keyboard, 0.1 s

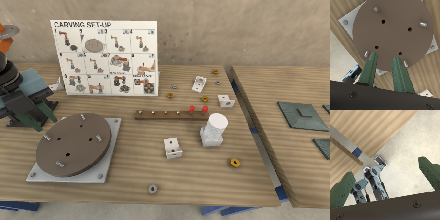R 455 267 55, -1 100 -1, 84 0 -54, 110. L -303 297 211, -1 100 0, 69 0 73, 26. Base. Head 0 50. Camera 472, 0 77 64, 100 0 0

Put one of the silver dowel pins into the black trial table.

R> d7 s3 e1 L> d18 f7 w13 q1
